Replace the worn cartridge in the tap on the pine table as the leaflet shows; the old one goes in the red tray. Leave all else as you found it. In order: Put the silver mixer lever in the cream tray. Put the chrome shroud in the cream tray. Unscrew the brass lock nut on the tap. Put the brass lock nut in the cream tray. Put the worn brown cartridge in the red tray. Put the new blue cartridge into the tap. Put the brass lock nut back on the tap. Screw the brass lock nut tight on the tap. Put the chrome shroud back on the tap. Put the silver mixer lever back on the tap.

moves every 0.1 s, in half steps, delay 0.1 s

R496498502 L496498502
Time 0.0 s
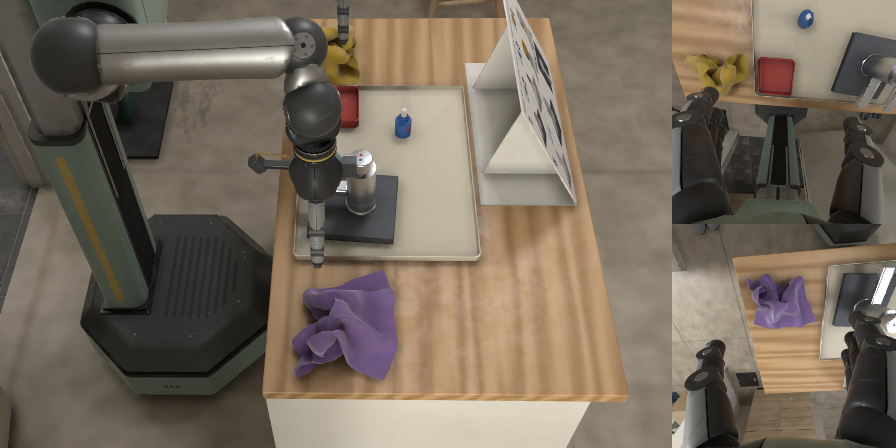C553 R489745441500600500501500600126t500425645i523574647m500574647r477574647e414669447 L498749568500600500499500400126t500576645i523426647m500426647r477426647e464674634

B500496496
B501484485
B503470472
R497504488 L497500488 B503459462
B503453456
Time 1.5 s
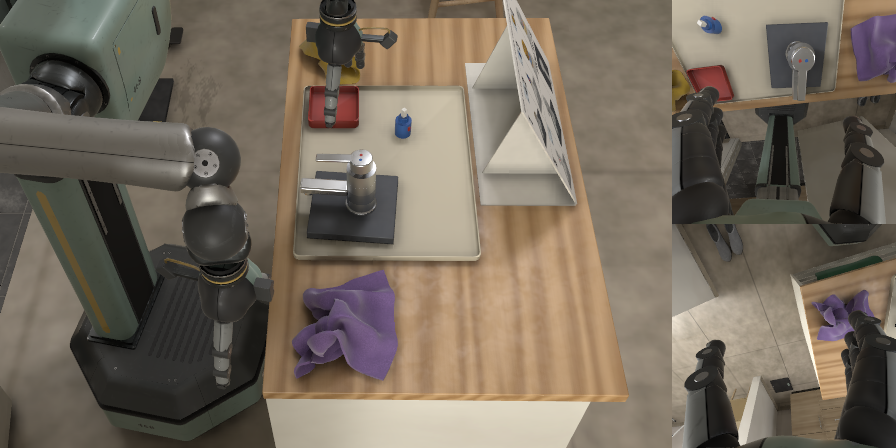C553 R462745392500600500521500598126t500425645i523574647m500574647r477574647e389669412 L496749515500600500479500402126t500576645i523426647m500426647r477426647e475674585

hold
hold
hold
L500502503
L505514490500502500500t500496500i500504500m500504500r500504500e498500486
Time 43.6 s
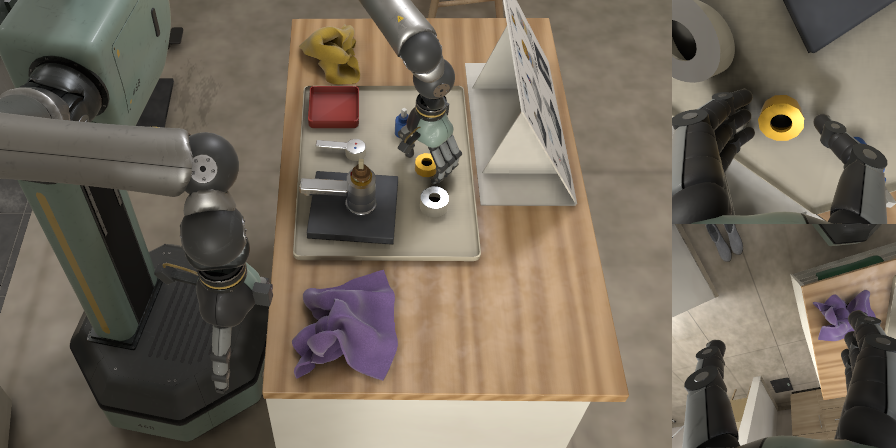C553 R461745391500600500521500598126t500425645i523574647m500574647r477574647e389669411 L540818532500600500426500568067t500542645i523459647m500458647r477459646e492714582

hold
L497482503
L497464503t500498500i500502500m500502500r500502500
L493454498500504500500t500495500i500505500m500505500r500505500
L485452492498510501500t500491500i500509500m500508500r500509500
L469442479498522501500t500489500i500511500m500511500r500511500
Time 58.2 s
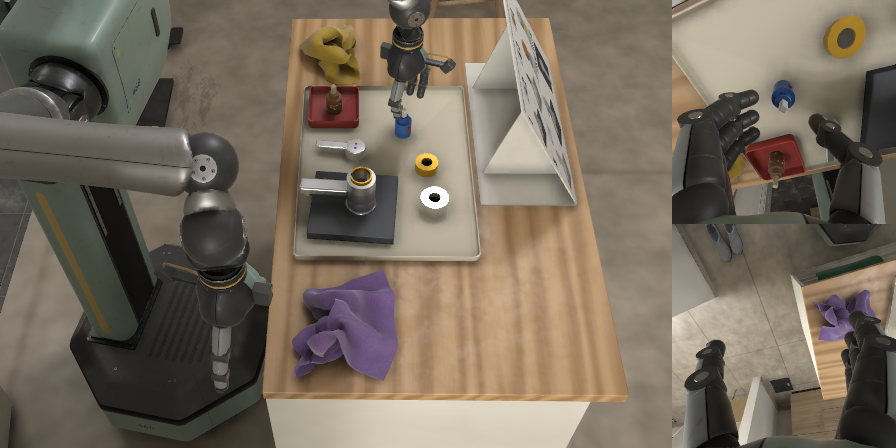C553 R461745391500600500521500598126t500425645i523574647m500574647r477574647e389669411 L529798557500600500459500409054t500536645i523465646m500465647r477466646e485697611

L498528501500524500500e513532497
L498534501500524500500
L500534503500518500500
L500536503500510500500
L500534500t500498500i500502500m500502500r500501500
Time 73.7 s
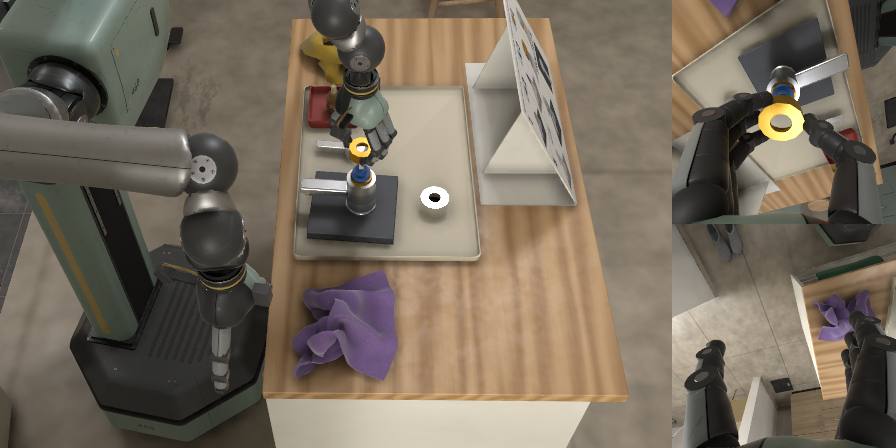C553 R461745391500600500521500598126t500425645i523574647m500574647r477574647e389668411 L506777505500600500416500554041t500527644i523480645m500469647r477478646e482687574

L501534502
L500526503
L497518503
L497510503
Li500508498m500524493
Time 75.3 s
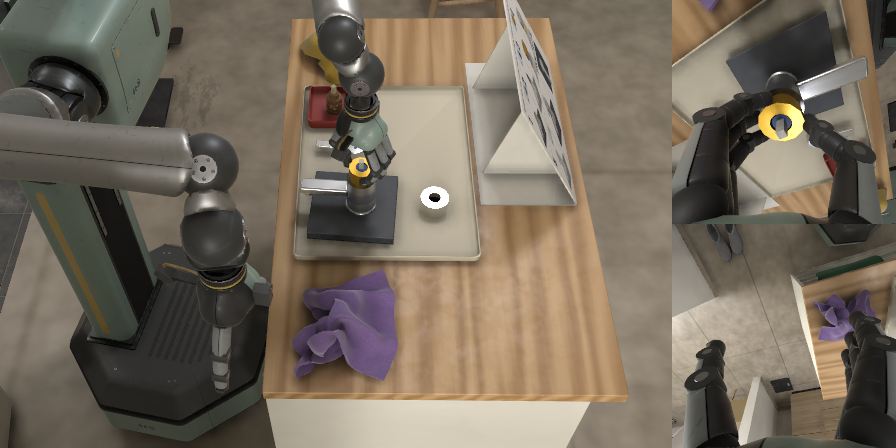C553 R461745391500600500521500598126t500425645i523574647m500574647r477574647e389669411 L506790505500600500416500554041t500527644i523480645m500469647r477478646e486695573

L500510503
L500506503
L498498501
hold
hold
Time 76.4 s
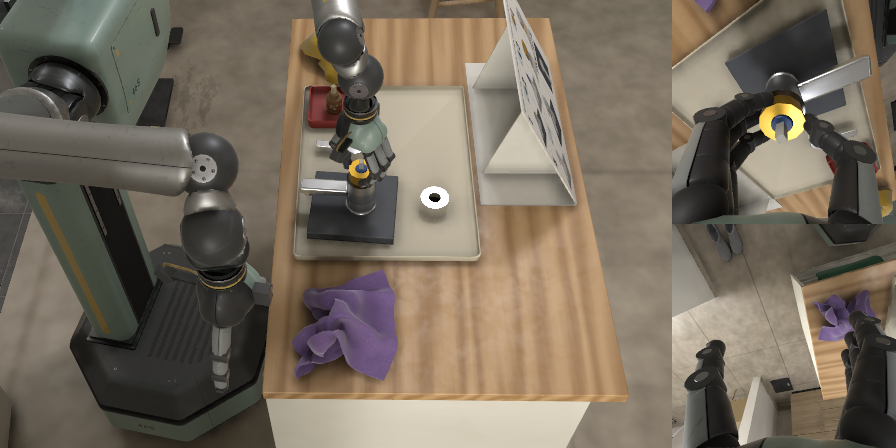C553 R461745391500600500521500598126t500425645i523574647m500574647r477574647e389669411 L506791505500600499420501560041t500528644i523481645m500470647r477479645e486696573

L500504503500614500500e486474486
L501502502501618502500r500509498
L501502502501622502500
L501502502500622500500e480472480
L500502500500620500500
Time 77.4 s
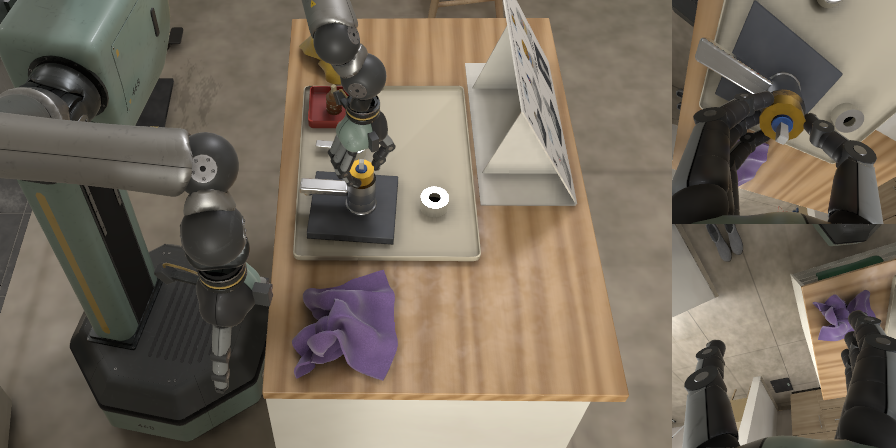C553 R461745391500600500521500598126t500425645i523574647m500574647r477574647e389669411 L507791505499600500595501531041t500528644i523481645m500470647r477480646e476681566

L496502501499618498500
L496502501499618498500e486490480
L496502501502616499500e497502490
L496502501500614500500e503508495
L496502501500614500500e499504493
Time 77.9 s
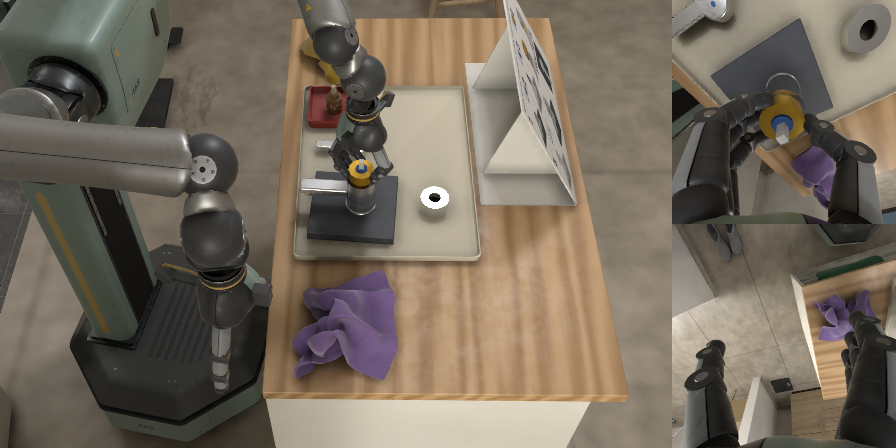C553 R461746391500600500521500598126t500425645i523574647m500574647r477574647e389669411 L507792504500600501572501431041t500528644i523481645m500470647r477480646e471676562

L494504502499616498500e499502493
L495504504499614498500e502504496
L495502504500612500500t500476492i500506499m500520495r500508498e504506499
L495504504500614500500t500488497i500503500m500511498r500504499e504506499
L495504504498616501500t500501500i500501500m500501500r500500501e504506499
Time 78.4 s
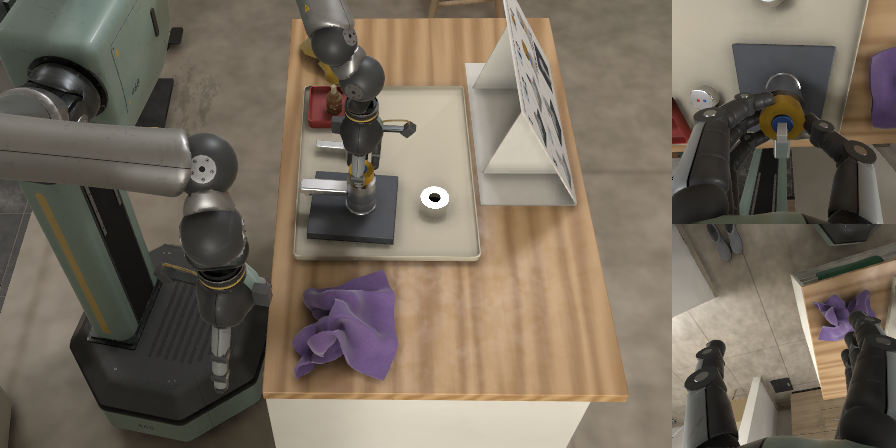C553 R461745391500600500521500598126t500425645i523574647m500574647r477574647e389669411 L506792504500600501474501403041t500528644i523481645m500470647r477480646e471676561

L497504505498614501500i500499500m500499500r500499500e500504497
L497504505500614500500e500504497
L495502504500570500500t500500499i500499500m500499500r500499500e516514510
L497498503500478500500t500501500i500499500m500498500r500498500e548544535
L500498503500410500500t500505500i500494500m500495500r500494500e555558540
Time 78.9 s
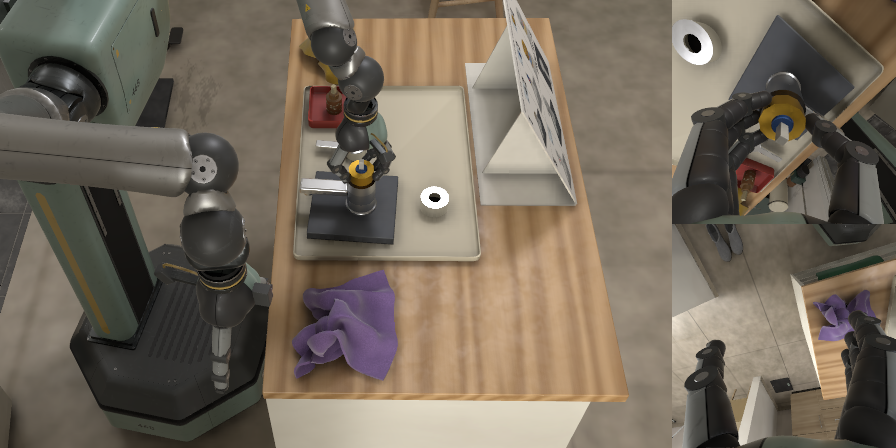C553 R461745391500600500521500598126t500425645i523574647m500574647r477574647e389669411 L506792505500600500411500454045t500531644i523478646m500468647r477478646e472677563

L501498504500384500500t500509500i500484500m500491499r500485499
L498498504500380500500t500510500i500483500r500485500
L496498501500382500500i500488501m500496500r500490501
L497498500500382500500t500503501i500495501m500501500r500496501
L501498502500382500500
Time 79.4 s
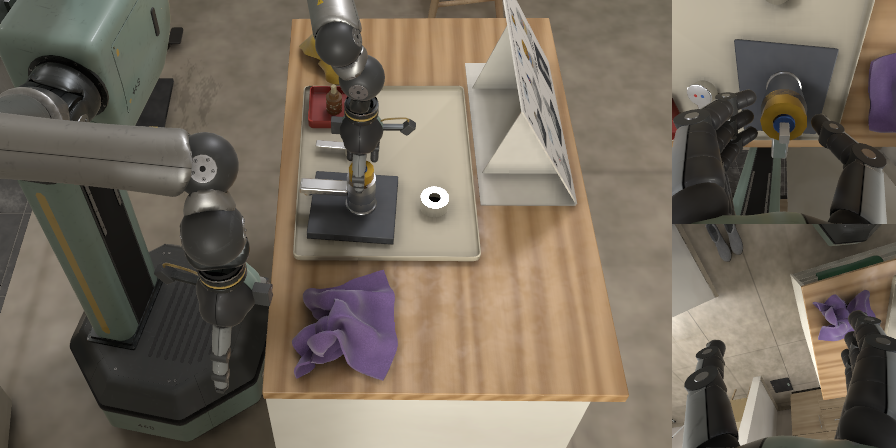C553 R461745391500600500521500598126t500425645i523574647m500574647r477574647e389668411 L506792505500600500501500400063t500540644i523462646m500459646r477462646e482689571

L503498503500382500500e511524504
L498500504500384500500t500499500
L497498503502386499500m500501500
L497498503500386500500e510524499
L498500504500384500500e504512499
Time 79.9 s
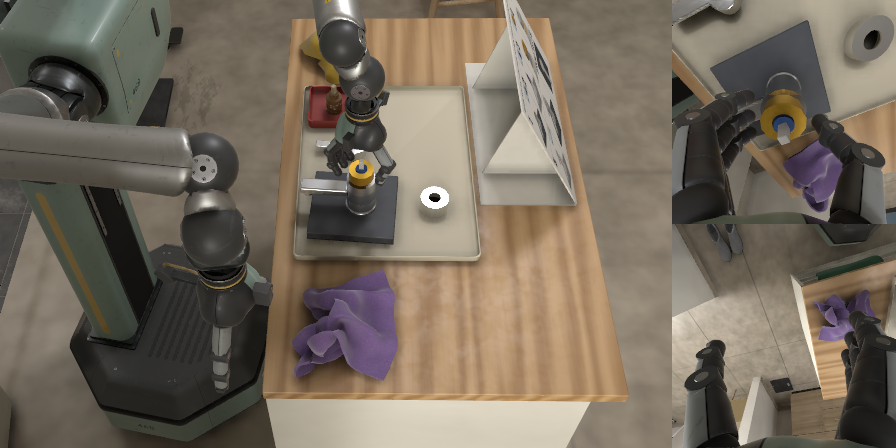C553 R461745391500600500521500598126t500425645i523574647m500574647r477574647e389669411 L506792504500600500589500455061t500540645i523462647m500461647r477462647e486696573

L498498504500384500500e503508497
L498498504500388500500e499500496
L498500504500388500500
L497500503500388500500e500504497
L498498504500388500500e500502497
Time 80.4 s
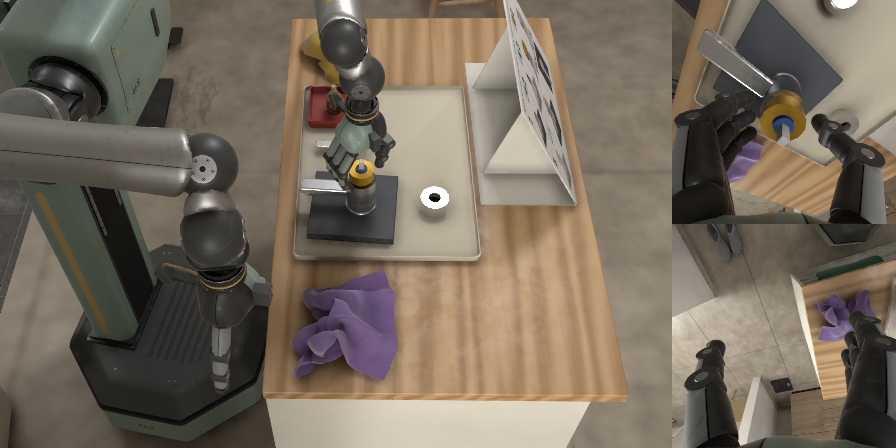C553 R461745391500600500521500598126t500425645i523574647m500574647r477574647e389669411 L506792505500600500581500558061t500540645i523462647m500462647r477462647e487698574

L498496504500388500500e498496494
L497498503500388500500e500504497
L497498503500388500500e499500496
L495500504500386500500
L497498503499388498500t500499500i500501500m500501500r500501500e503508500
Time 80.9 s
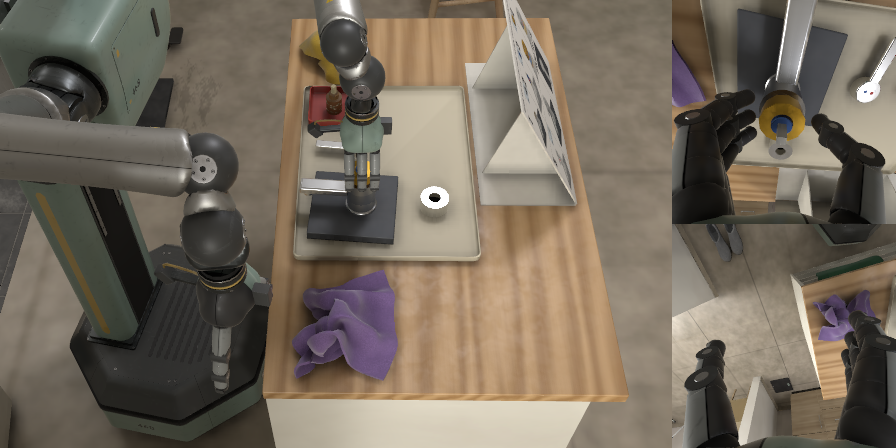C553 R461745391500600500521500598126t500425645i523574647m500574647r477574647e389669411 L506792505500600500499500600061t500540645i523462647m500462647r477462647e487698574

L497500503500388500500t500495500i500505500m500505500r500505500e497496497
L497498503500390500500t500492500i500508500m500508500r500508500
L497498503500422500500t500489500i500511500m500511500r500511500e504512499
L497500503500468500500t500488500i500512500m500512500r500512500
Lt500497499i500500499m500501499r500500499
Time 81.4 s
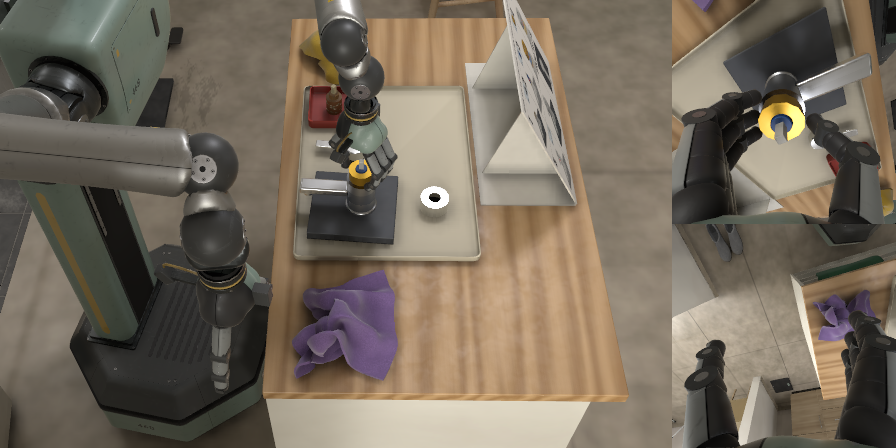C553 R461745391500600500521500598126t500425645i523574647m500574647r477574647e389669411 L506792505500600500416500555047t500532645i523470647m500468647r477470647e488700574

L497498503500500500500t500492497i500502498m500504498r500502498
Lt500482494i500505498m500510497r500505498
L498498504499536498500t500478492i500509498m500514497r500509498e491478492
L500498503499584498500t500480493e482460489
L501498502500608500500t500477492i500510498m500521496r500511498
L501498502500616500500t500477492i500510498
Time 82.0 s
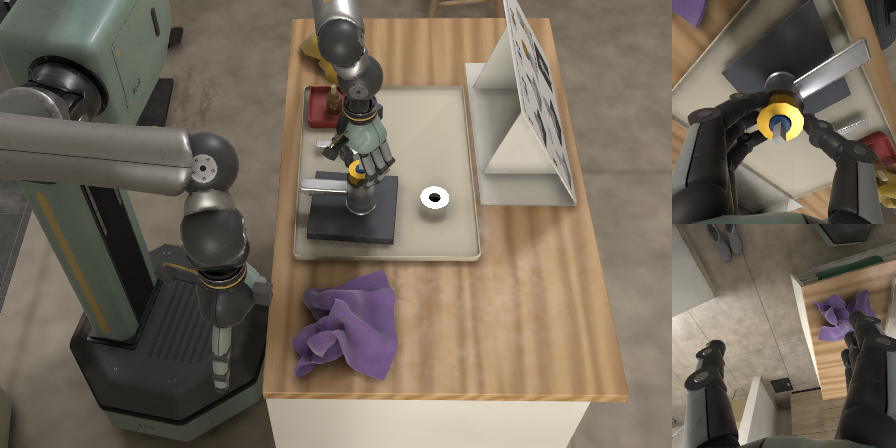C553 R461745391500600500521500598126t500425645i523574647m500574647r477574647e389669411 L506792506500600500435500576042t500527644i523477645m500467646r477477645e486695573

L501498502498618501500m500522496
L500498500500618500500t500476491i500508498m500521495
L498498501500616500500e482472479
L497498500500618500500
L497498500500618500500t500477492i500507498m500520495r500508497
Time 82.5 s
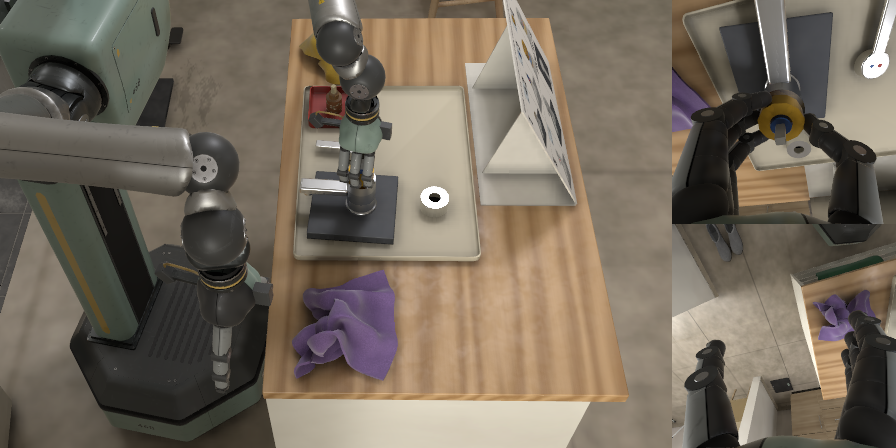C553 R462745391500600500521500598126t500425645i523574647m500574647r477574647e389668411 L507792505500600500539501592041t500527644i523478645m500468647r477478646e482688571

L497498500500618500500e476474475
L496498501500620500500
L496498501500620500500
L496498501500618500500
L494498502499618498500e471476472
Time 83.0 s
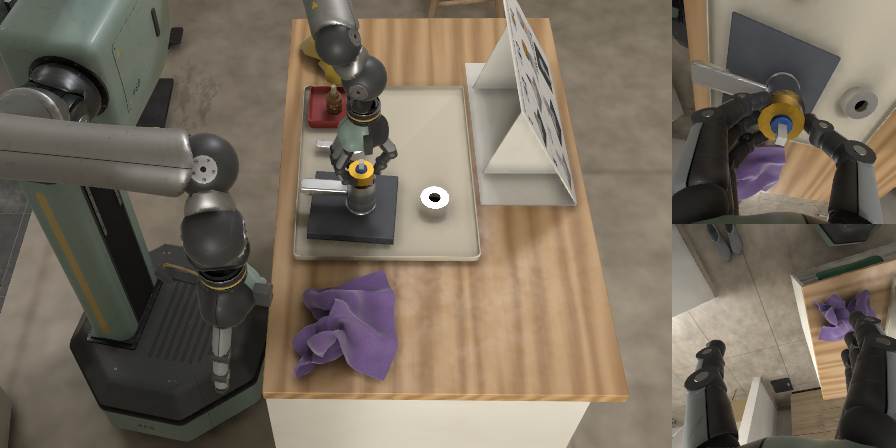C553 R461745391500600500521500598126t500425645i523574647m500574647r477574647e389669411 L507792505499600500599501517041t500527644i523479645m500468647r477478645e476681566

L494498502499618498500
L493498504500614500500e490494485
L494498505500612500500e498500491
L495498504500612500500e499500496
L497498505500614500500t500478492i500506498m500519495r500507498e502504496
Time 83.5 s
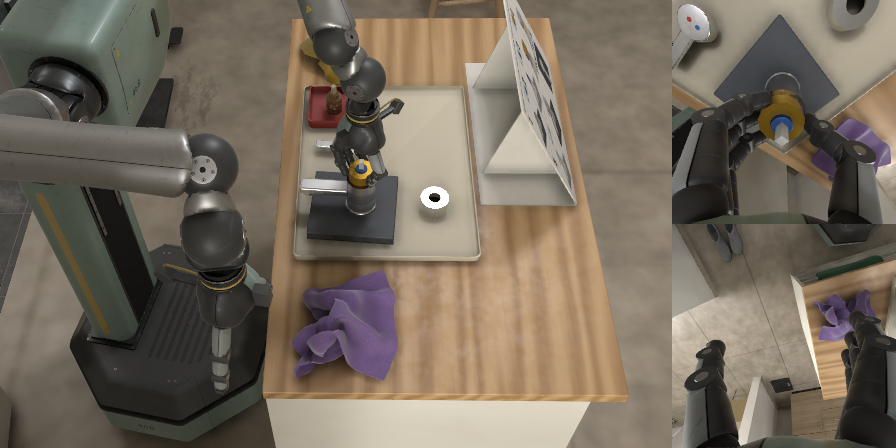C553 R461745391500600500521500598126t500425645i523574647m500574647r477574647e389669411 L506792504500600500560500420041t500528644i523479645m500469647r477479645e471676561

L497498505500612500500e504506499
L497498505500610500500t500486496i500504499m500511498r500504499e504504502
L498498507500612500500t500498500i500501500m500502500r500501500e503504500
L498498507500612500500t500501500i500499500m500499500r500499500e499500498
L498498507499612498500e499500498
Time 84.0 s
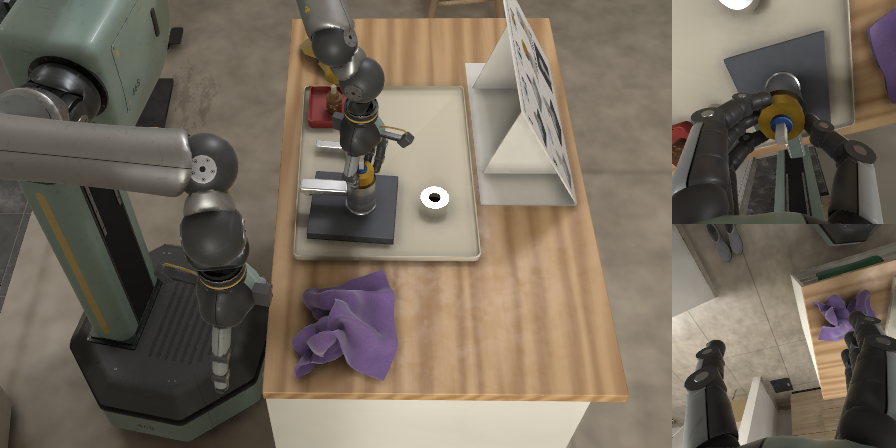C553 R461745391500600500521500598126t500425645i523574647m500574647r477574647e389669411 L506792504500600500450500414043t500528644i523478645m500468647r477478645e471676561

L498498504500592500500t500500499i500499500m500499500r500499500e503504500
L498500501500506500500i500499500m500499500r500498500e535534523
L498500501500424500500t500503500i500496500m500496500r500496500e556558541
L501500504500388500500t500507500i500487500m500492499r500488500
L500498503500382500500t500509501i500482501m500492500r500486501
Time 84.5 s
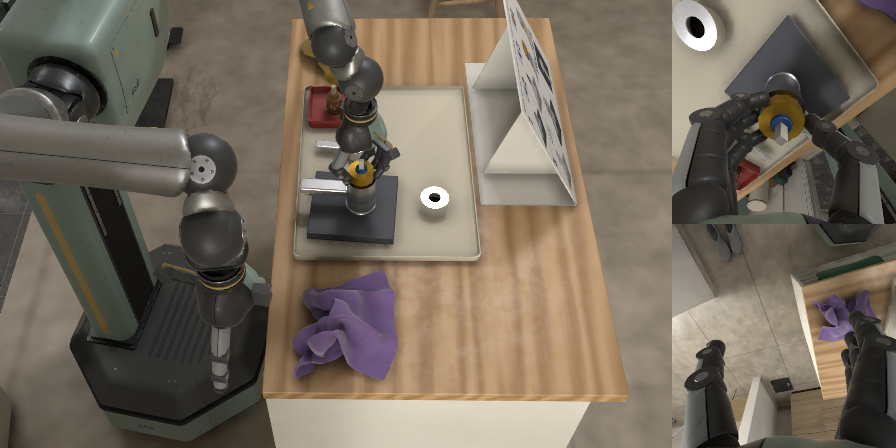C553 R461745391500600500521500598126t500425645i523574647m500574647r477574647e389669411 L506792505500600500426500433047t500530644i523476646m500466647r477475646e477682567

L497496500500382500500t500509501i500488501m500495500r500489501
L496498501500382500500t500505501i500495501m500499500
L498500504500380500500t500502500m500502500
L500500503500382500500m500503500
L503498503500384500500e510522499
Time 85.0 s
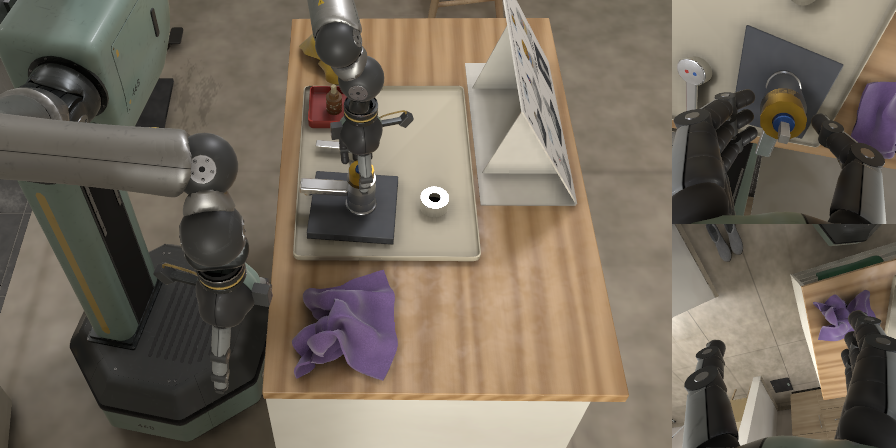C553 R461745391500600500521500598126t500425645i523574647m500574647r477574647e389669411 L506792505500600500528500404063t500540645i523462647m500459647r477463646e484691572

L500498503500386500500
L497498503500386500500
L498500504500384500500e510526499
L501500504500384500500e503510495
L498500504500386500500e503508495
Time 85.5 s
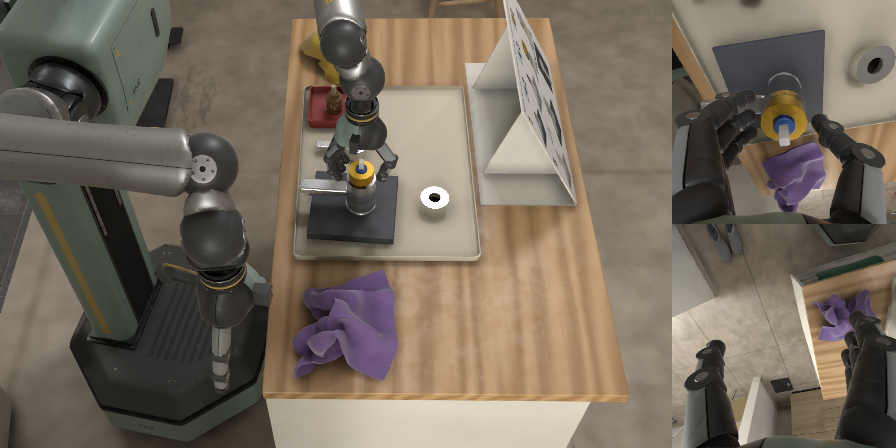C553 R461745391500600500521500598126t500425645i523574647m500574647r477574647e389669411 L506792505500600500598500480060t500540645i523462647m500462647r477463646e487698574

L495498504500388500500e500502494
L498498504500388500500e500506494
L497498503500388500500e499502496
L497498503500388500500e502506496
L497498503500388500500e499500496
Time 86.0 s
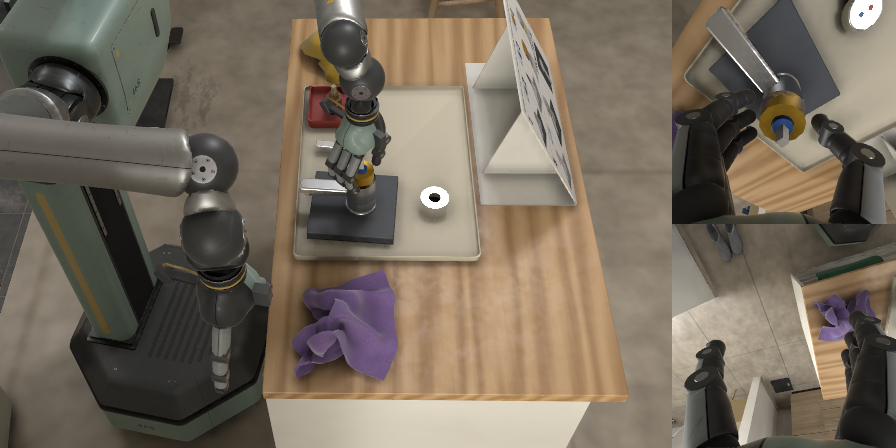C553 R461745391500600500521500598126t500425645i523574647m500574647r477574647e389669411 L506792505500600500564500577060t500540645i523462647m500462647r477463646e487699574

L498498504500386500500e500502497
L497498503500386500500e499500496
L497498503500388500500e500502497
L497498503500388500500t500497500i500504500m500504500r500503500e502506499
L497498503499388498500t500493500i500507500m500507500r500507500e500502497
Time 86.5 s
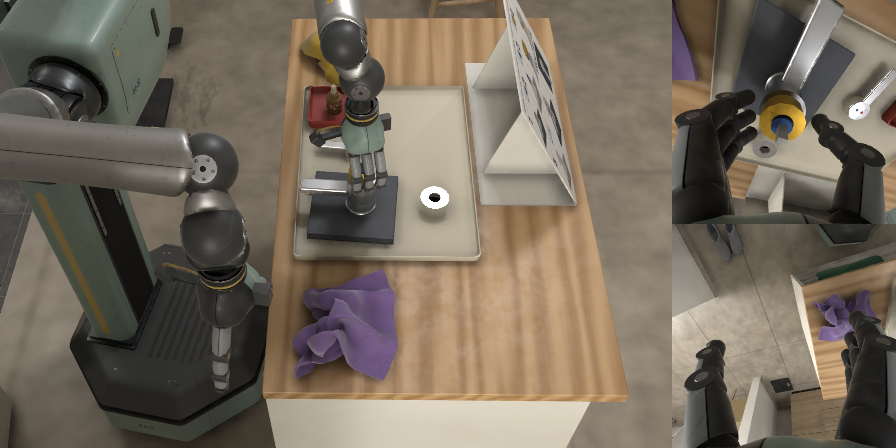C553 R461745391500600500521500598126t500425645i523574647m500574647r477574647e389669411 L506792505500600500464500593060t500540645i523462647m500462647r477463646e487699573

L497500503499410498500t500490500i500510500m500510500r500510500
L497498503500454500500t500488500i500512500m500511500r500512500
Lt500498500i500501500m500501500r500501500
Lt500493498i500502499m500504499r500501499
Lt500484495i500505498m500510497r500504498
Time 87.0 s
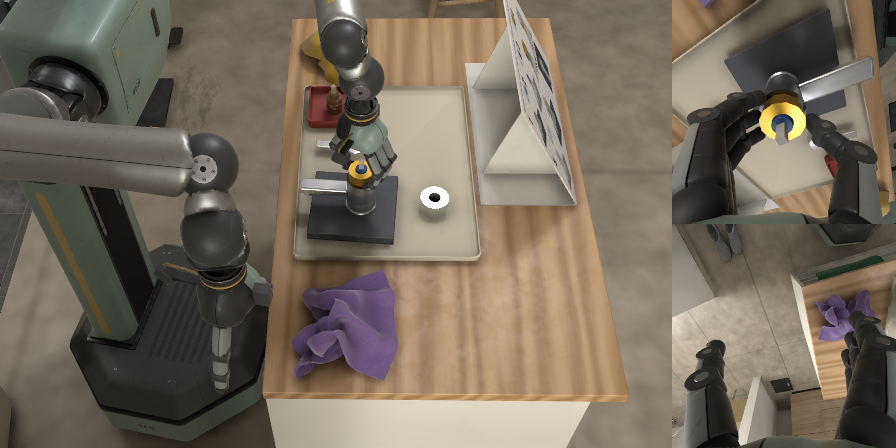C553 R461745391500600500521500598126t500425645i523574647m500574647r477574647e389669411 L506792505500600500416500554046t500531645i523472647m500468647r477472647e488700574

L497500503500522500500t500476491i500511496m500515496r500510497e496492495
L500498503500568500500t500479492i500509497
L501498502500606500500t500476492i500510498m500522495r500510498
L501496502498616501500e485470489
L500496500498620501500t500476492
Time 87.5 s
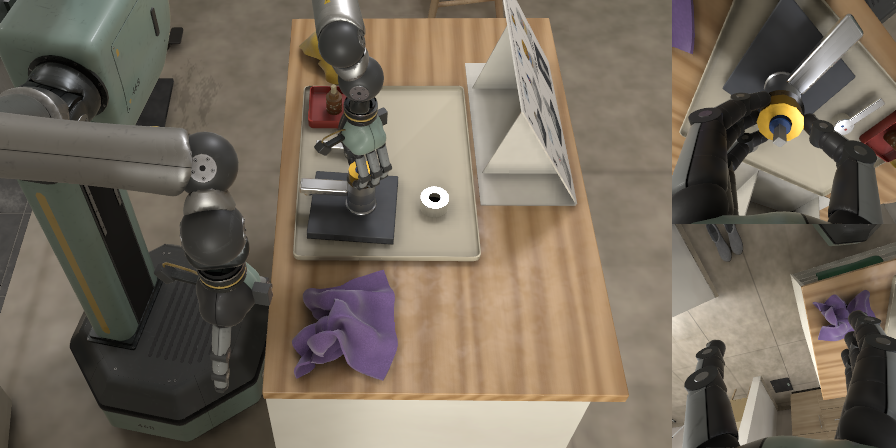C553 R461745391500600500521500598126t500425645i523574647m500574647r477574647e389669411 L506792505500600500458500591042t500527644i523478645m500468647r477478645e486697573

L500498500500618500500
L498498501500618500500e482470481
L497498500500618500500
L497498500500620500500
L497498500500620500500e478472480
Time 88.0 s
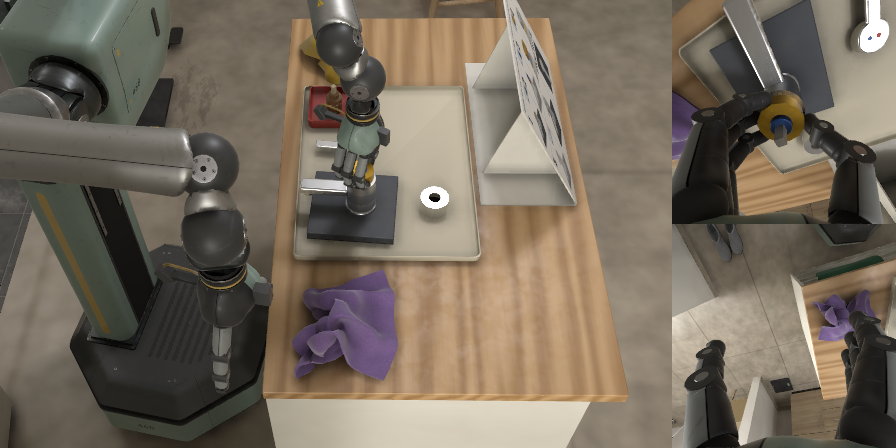C553 R461745391500600500521500598126t500425645i523574647m500574647r477574647e389669411 L507792505500600500563500578042t500528644i523479645m500468647r477479645e482688570

L496498501500618500500
L496498501500618500500
L496498501500620500500e475474477
L494498502500620500500
L495498504500616500500t500477492i500506498m500520495r500506498
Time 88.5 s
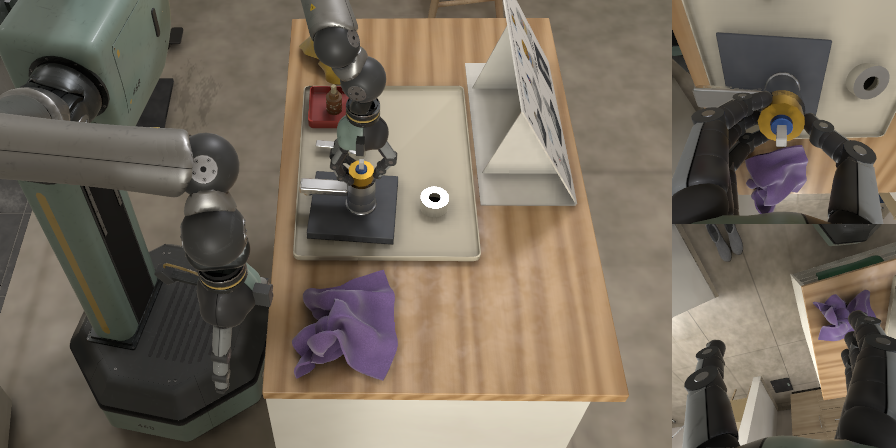C553 R462745391500600500521500598126t500425645i523574647m500574647r477574647e389669411 L507792504500600500599500488042t500528644i523479645m500468647r477479645e475680565

L495498504500614500500
L495498504500614500500e494496490
L495498504500614500500e499502496
L497498505500614500500e500502497
L495498507500614500500e502504499
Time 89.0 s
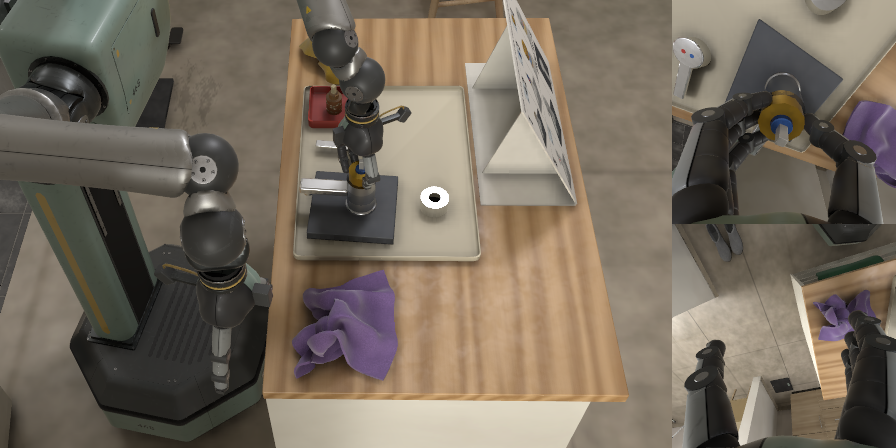C553 R461745391500600500521500598126t500425645i523574647m500574647r477574647e389669411 L506793504500600500526500403042t500528644i523479645m500468647r477479645e471677562

L495498507500612500500t500483495i500504499m500514497r500505499e502502499
L495498507500612500500t500495499i500501500m500504500r500501500e502502499
L495498507500610500500t500501500i500499500m500499500r500499500e504504499
L498498507500612500500e498500494
L500498506500602500500i500499500m500499500r500499500e500504497
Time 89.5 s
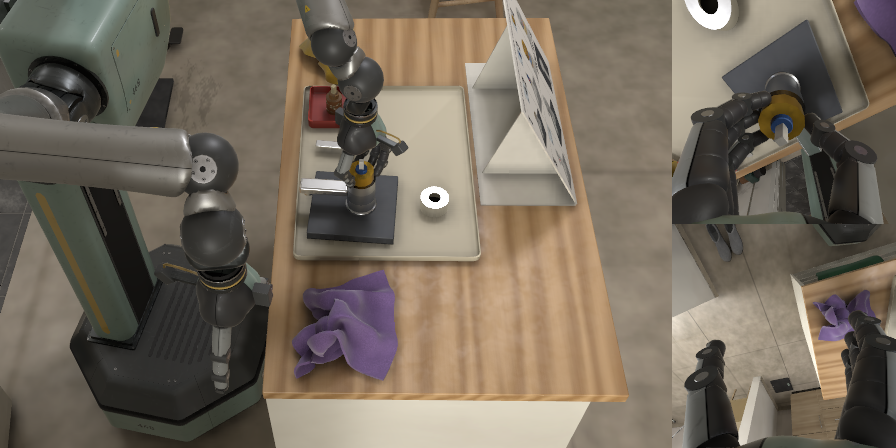C553 R461745391500600500521500598126t500425645i523574647m500574647r477574647e389668411 L506792505500600500436500423045t500529645i523478646m500467647r477478645e471676562

L498498504500524500500t500500499i500499500r500498500e532532522
L498500501500436500500t500502500i500497500m500497500r500496500e559560542
L501500504500392500500t500508500i500489500m500493500r500490501
L501500504500380500500t500511500i500483500m500491499r500487501
L498498501500382500500t500509500i500487500m500495499r500489501
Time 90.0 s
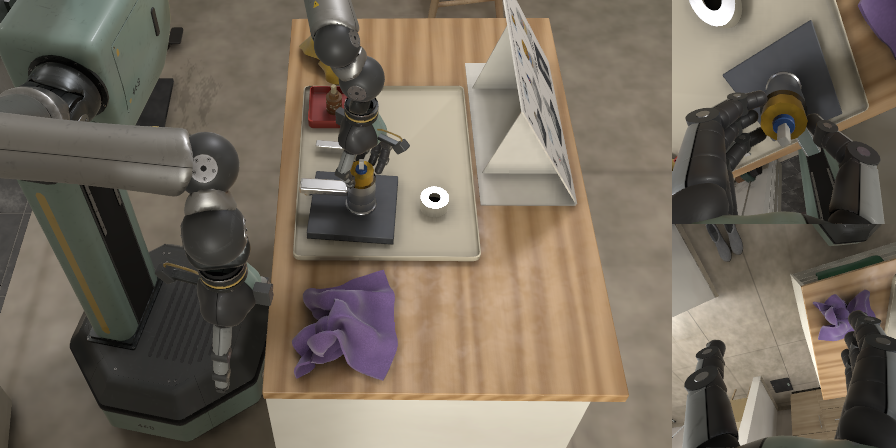C553 R462745391500600500521500598126t500425645i523574647m500574647r477574647e389668411 L506793505500600500448500415054t500534644i523471646m500463647r477472646e479684568

L497498500500382500500t500505501i500494501m500499500r500493501
L498498501502382499500t500501501m500502500
L500500503500382500500m500503500r500498500
L500500503500384500500e510524502
L500500503500386500500
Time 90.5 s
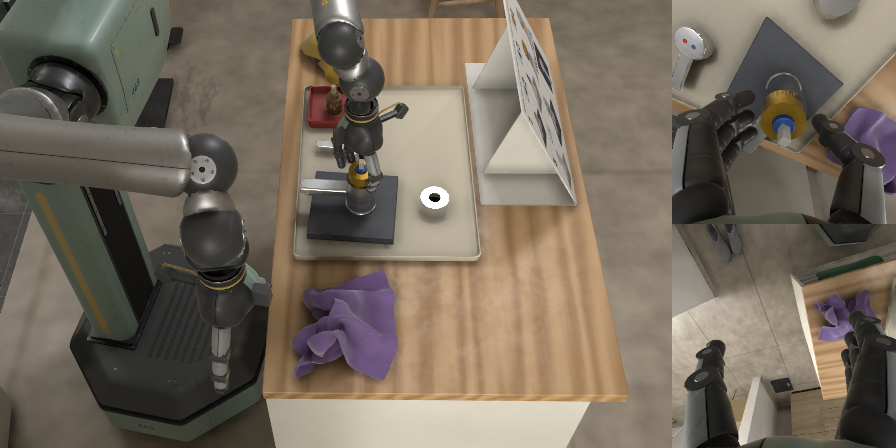C553 R461745391500600500521500598126t500425645i523574647m500574647r477574647e389668411 L506792505500600500544500410062t500540645i523462647m500460647r477463647e485694572

L498496501500386500500
L497498503500382500500e511526501
L498498504500386500500e503508497
L498498504500386500500e499500496
L498498504500388500500e499500496
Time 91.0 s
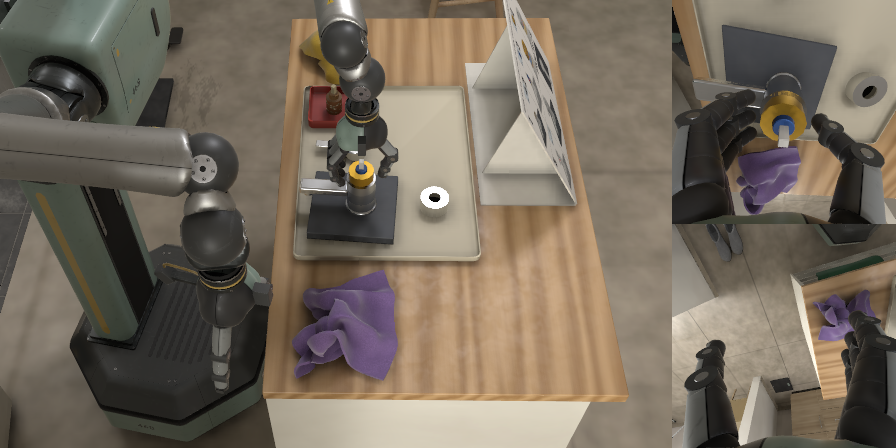C553 R461745391500600500521500598126t500425645i523574647m500574647r477574647e389668411 L506792505500600500600500509061t500540645i523462647m500462647r477462646e487698573

L498498504500388500500e500502497
L498498504500388500500e500504497
L498498504500388500500e502506496
L497498503500388500500e502506496
L497498503500388500500e499500496
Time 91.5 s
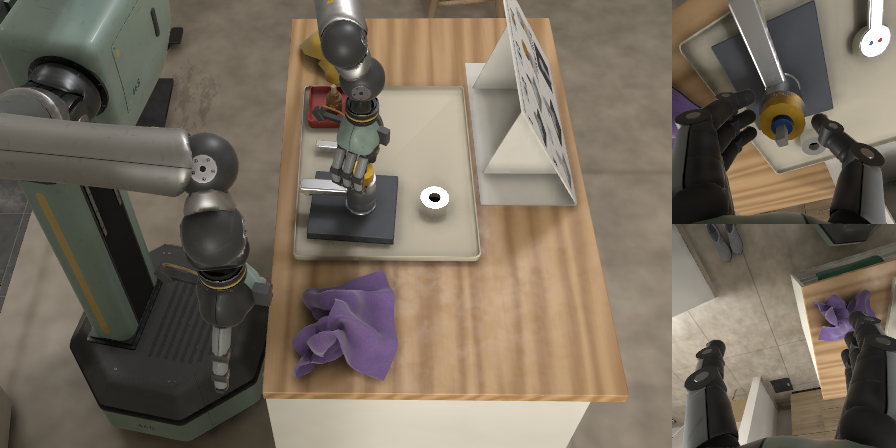C553 R461745391500600500521500598126t500425645i523574647m500574647r477574647e389669411 L507792505500600500550500587061t500540645i523462647m500462647r477462646e487699574

L495498504500388500500e500502497
L497498503500388500500e502504499
L497500503500388500500t500497500i500503500m500503500r500503500e502506499
L497500503500386500500t500493500i500506500m500506500r500506500e499500496
L496498501499400498500t500490500i500510500m500509500r500510500e499500496
